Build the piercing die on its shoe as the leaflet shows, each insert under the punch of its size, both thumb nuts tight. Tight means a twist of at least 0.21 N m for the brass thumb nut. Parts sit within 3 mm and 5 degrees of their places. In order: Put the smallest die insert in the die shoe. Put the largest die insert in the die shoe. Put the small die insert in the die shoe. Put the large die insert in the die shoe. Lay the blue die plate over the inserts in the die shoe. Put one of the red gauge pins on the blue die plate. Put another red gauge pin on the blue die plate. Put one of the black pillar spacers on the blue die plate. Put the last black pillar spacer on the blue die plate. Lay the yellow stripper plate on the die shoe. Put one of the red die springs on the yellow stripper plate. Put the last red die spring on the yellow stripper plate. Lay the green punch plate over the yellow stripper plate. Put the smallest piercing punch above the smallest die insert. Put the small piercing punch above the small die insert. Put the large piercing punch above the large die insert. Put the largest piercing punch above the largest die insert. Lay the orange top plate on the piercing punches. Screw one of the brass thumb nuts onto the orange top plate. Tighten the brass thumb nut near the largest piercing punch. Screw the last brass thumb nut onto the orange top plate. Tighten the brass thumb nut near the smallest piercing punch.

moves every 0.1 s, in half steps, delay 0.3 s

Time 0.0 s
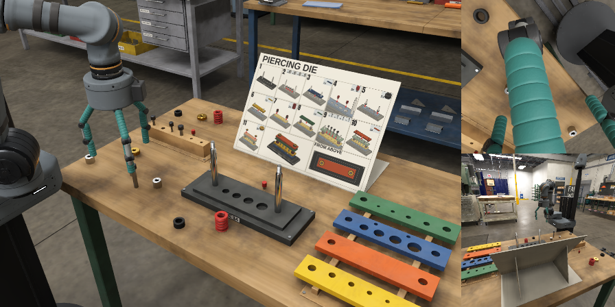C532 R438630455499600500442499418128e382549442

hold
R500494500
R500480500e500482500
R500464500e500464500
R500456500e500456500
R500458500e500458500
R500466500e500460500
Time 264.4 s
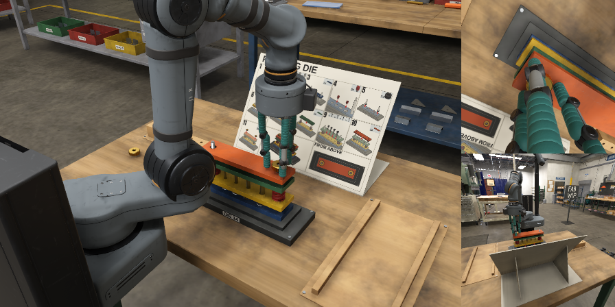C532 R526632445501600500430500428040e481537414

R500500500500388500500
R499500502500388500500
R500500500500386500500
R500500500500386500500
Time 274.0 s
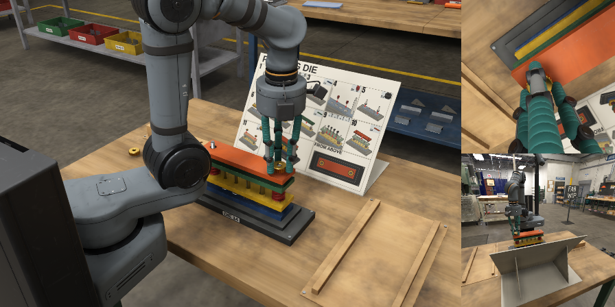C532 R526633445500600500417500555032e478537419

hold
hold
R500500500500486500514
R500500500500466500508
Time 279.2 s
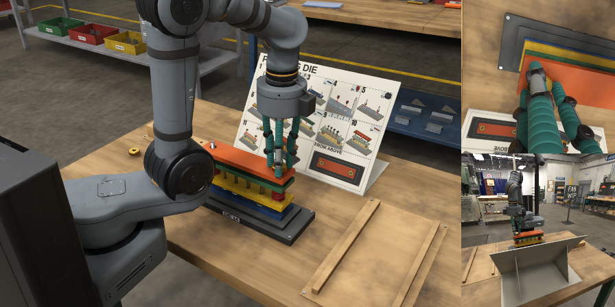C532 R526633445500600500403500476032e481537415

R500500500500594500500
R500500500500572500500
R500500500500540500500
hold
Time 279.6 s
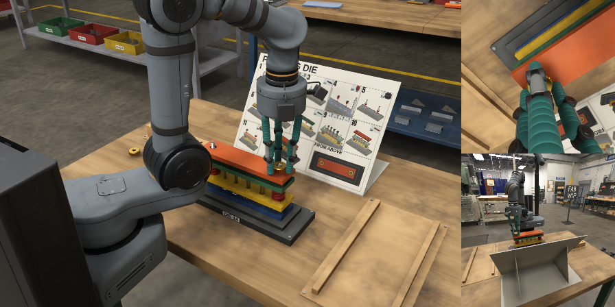C532 R526633445500600500417500555032e479537418

hold
R500500500500486500515
R500500500500468500508
R500500500501434498500
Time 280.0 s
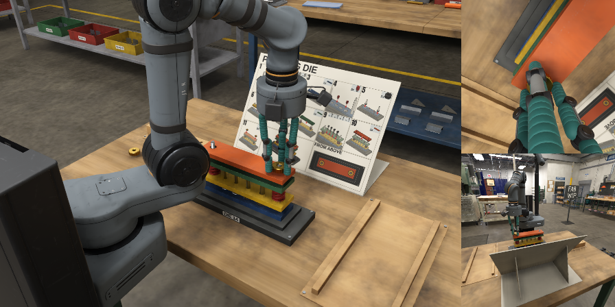C532 R526633445500600499433500575032e478537420

R501500498501404498500
R501500498500390500500e514500476
R500500500498388499500
R500500500498388499500
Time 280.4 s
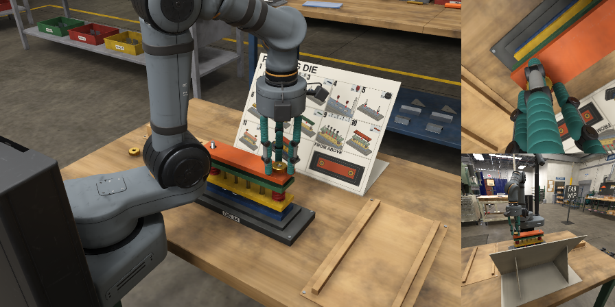C532 R526633445500600500411500546040e478537419

R499500502500386500500
R499500502500386500500
R500500500500388500500
R500500500500388500500
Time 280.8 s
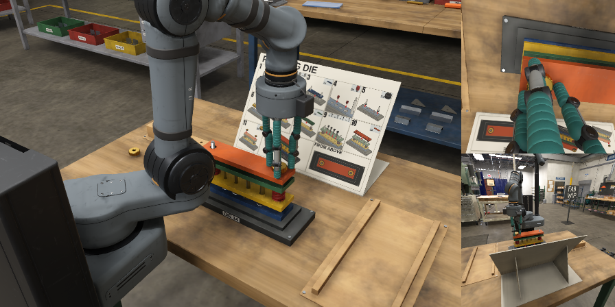C532 R526633445501600499407500464040e481537415

R500500500500388500500
R500500500500386500500
R500500500500386500500
R500500500500388500500
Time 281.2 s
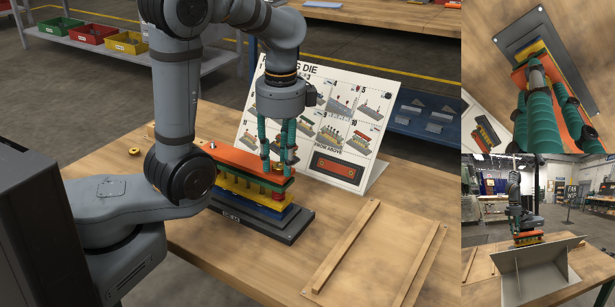C532 R526633445501600500465500406040e483537412

R500500500500388500500
R500500500498388499500
R500500500498388499500
R500500500500388500500
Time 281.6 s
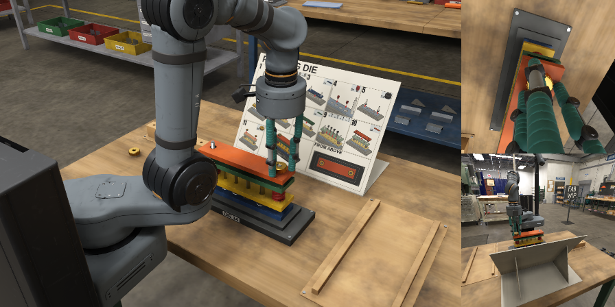C532 R526633445500600500548500412040e484537409

R500500500500386500500
R500500500500386500500
R500500500498388499500
R500500500498388499500
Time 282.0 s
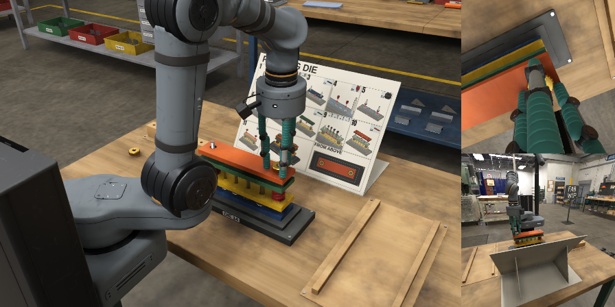C532 R526633445500600500598500478040e486537408

R502500501500386500500
R500500500500388500500
R500500500500392500500
R500500500501406498500
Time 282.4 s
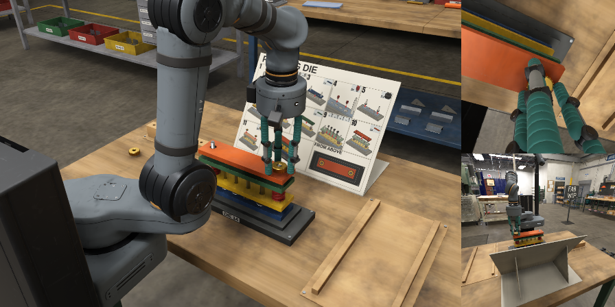C532 R526633445500600500581500559040e487538407

R500500500501430498460
hold
R500500500500506500500
R500500500499552502500
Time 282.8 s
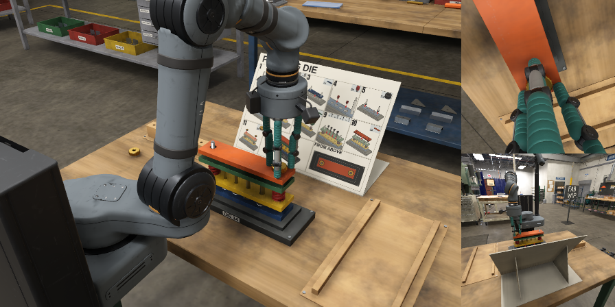C532 R526633445500600500519500598040e488538406

R499500502499590502500e503502499
R499500502500606500500
R500500500502608501500
R499500502502608501500
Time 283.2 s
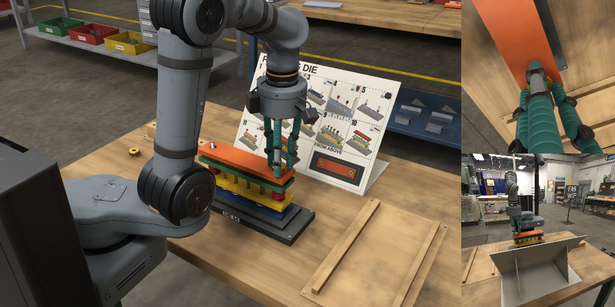C532 R526633445500600500536500593032e488538406

R499500502502608501500
R499500502502608501500
R500500500502610501500
R500500500504610502500
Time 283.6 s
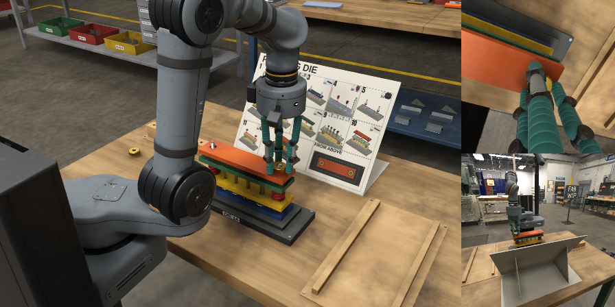C532 R526633445500600499592500539032e488538406

R500500500504608502500
R500500500502608501500
R500500500502608501500
R500500500502608501500
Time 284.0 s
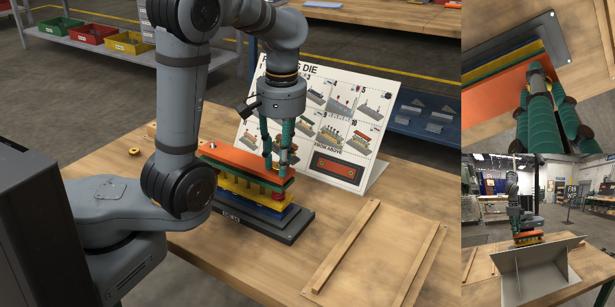C532 R526633445500600500591500459032e487538407

R500500500502608501500
R500500500500608500500e496498505
R500500500500610500500
R500500500502610501500
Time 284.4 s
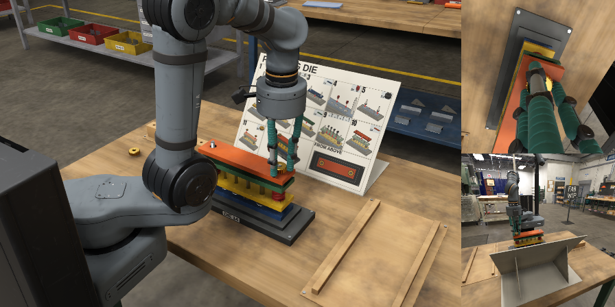C532 R526633445500600500534500406032e485537409

R500500500502608501500
R500500500502608501500
R500500500500606500500
R500500500499598502500
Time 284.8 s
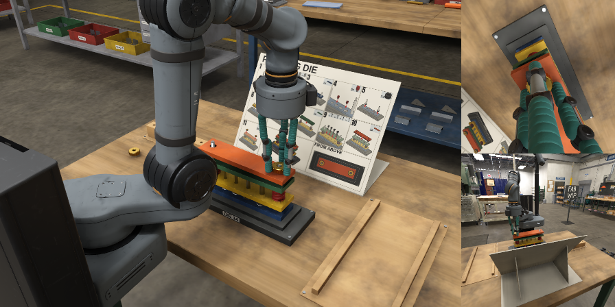C532 R526633445500600500454500411032e484537411

R500500500499586502500
R500500500500572500500
R500500500501560498500
R500500500501546498500e497500501
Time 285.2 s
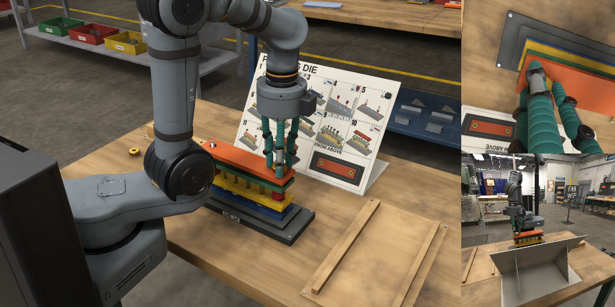C532 R526633445499600500406499465033e482537414

R500500500500536500500
R500500500500520500500
hold
hold
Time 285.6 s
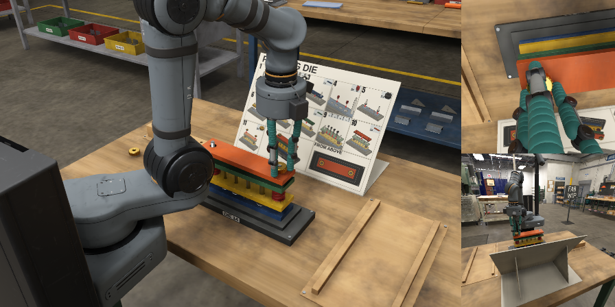C532 R526633445501600500400501505033e480537416

R500500500500502500515
R500500500500502500507
hold
hold
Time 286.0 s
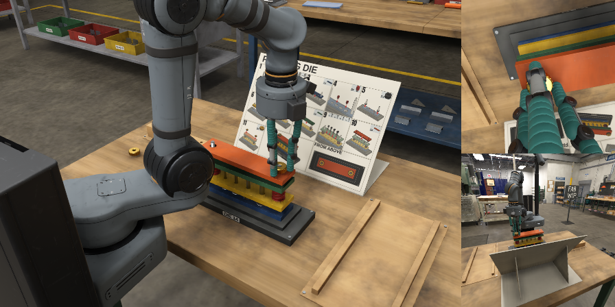C532 R526633445500600500401500510032e480537416

hold
hold
R500488500
R497474501
R487464510500492500500
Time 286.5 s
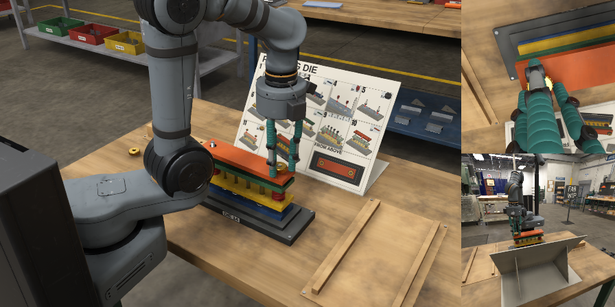C532 R526633445500600500401500511039e480537416

R472464521499480502503
R451476540499462502500
R429492557500446500500
R416498567500436500500
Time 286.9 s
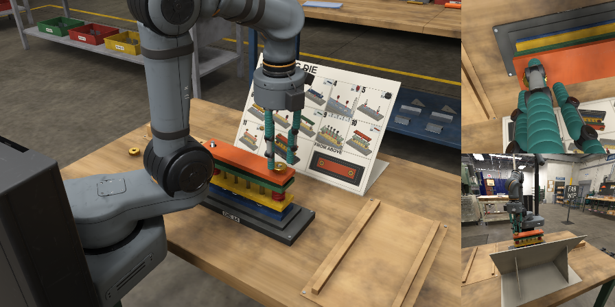C532 R525627447501600500400501507039e478537415

R412498567499434502500
R412498567499434502500
R413498570500432500500
R413500570502432501500
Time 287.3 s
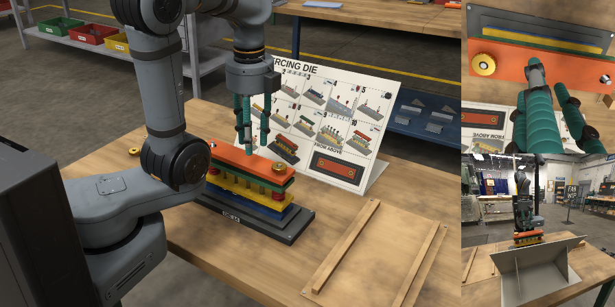C532 R509625459501600500406501466042e472537415

R411502569501434503500e501500533
R413506570501434503500e502500542
R413512568501434503500
R413520568501434503500
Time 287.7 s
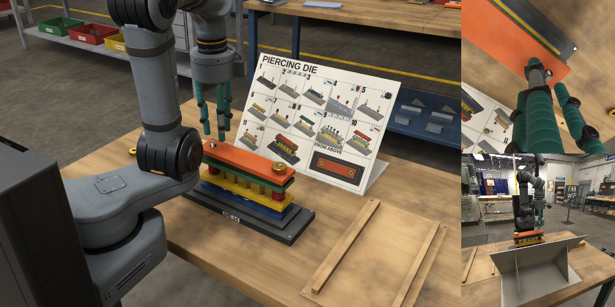C532 R490625474501600500435501424042e469537420

R413528568502434501500
R416534567502436501500
R419540566501438503500
R421544565501440503500
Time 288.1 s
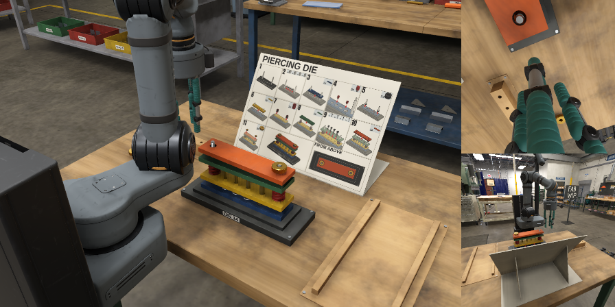C532 R472628489501600499479500402042e468537431

R422546563502440501500
R422548563502440501500
R421548565504440502500
R421548565504440502500
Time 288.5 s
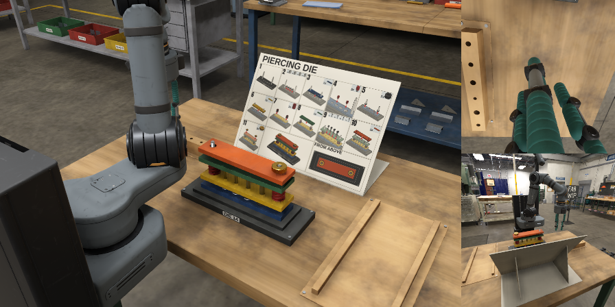C532 R454637503501600499526499403042e462538448

R424548564502440501500
R428544559502444501500
R437540554504452502500
R455528540504464502500
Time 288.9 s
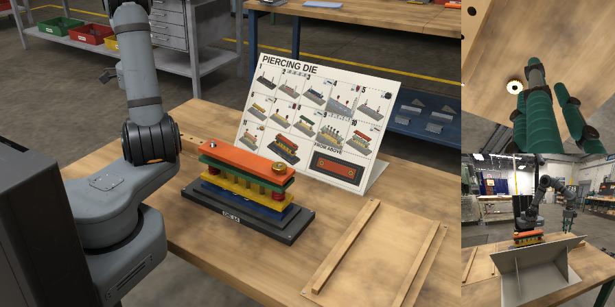C532 R437647516501600499566499425042e452544465

R475518524502478501500
R493508512
R500502504501498503500
hold
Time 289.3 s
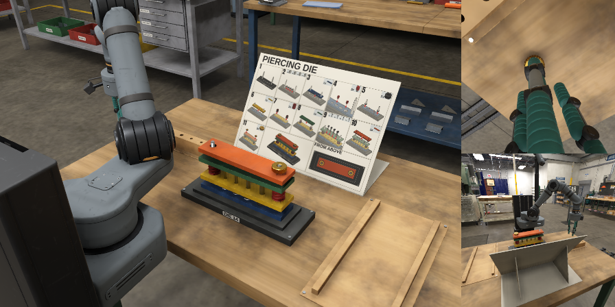C532 R425655526501600499587499451042e442551478

hold
R500510500
R503520499
R505534498
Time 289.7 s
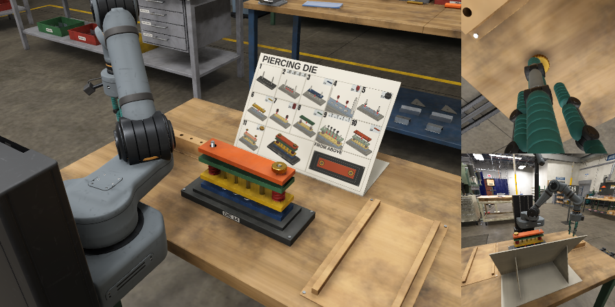C532 R424655527500600500588500453042e442552479

R506544496
R503546497
R501540498
R500530500
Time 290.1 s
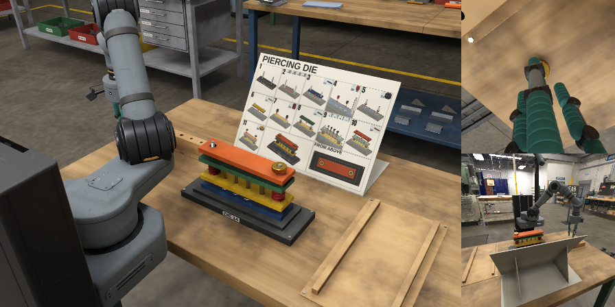C532 R425661526500600500588500453042e442553480

R500522500
hold
hold
R500500500
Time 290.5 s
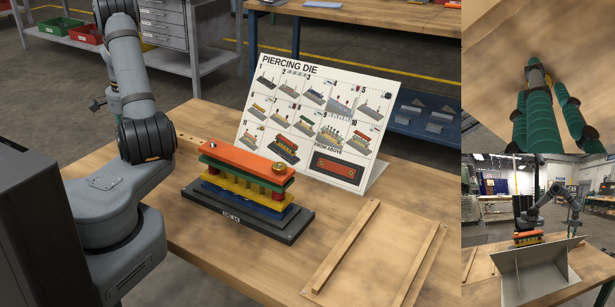C532 R425669526500600500588500453042e441557484

R500500500500500500482
hold
hold
hold
hold
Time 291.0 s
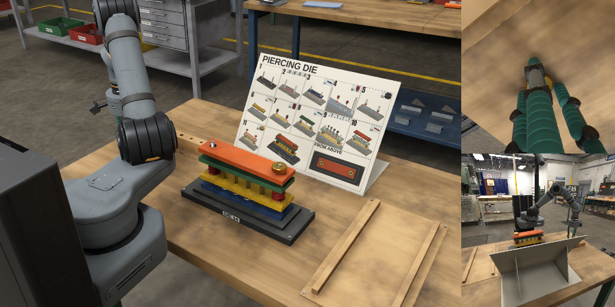C532 R425670526500600500588500453042e441557484

hold
hold
hold
R502488501
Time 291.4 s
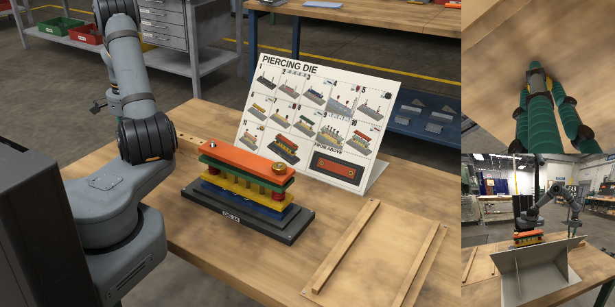C532 R425670526500600500588500453032e441557484

R506474496500496500500
R523458481500482500500
R541448465501466498500
R559442451500454500500
R569444444500446500500
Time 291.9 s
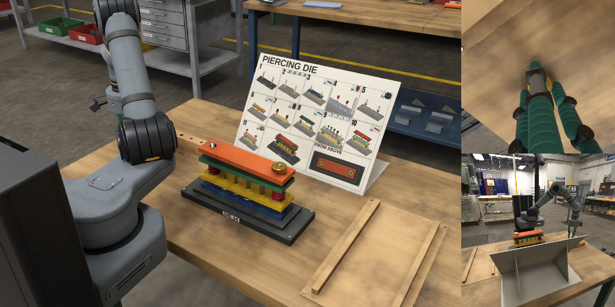C532 R426667526500600500589500454032e442556483

R572444441498442499500
R573444439497442497500
R573444439497442497500
R572446441498442499500
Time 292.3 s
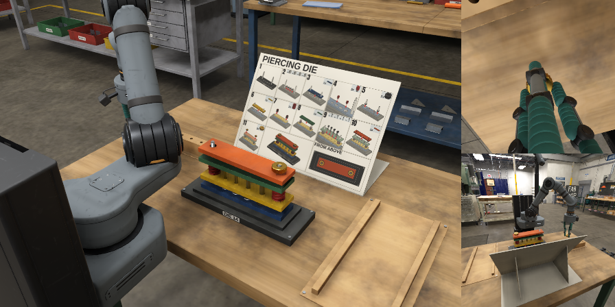C532 R437655516499600502599501484032e451547469

R574446442498442499500
R575446440496440498500
R575448438497440497500
R578454437499438497500
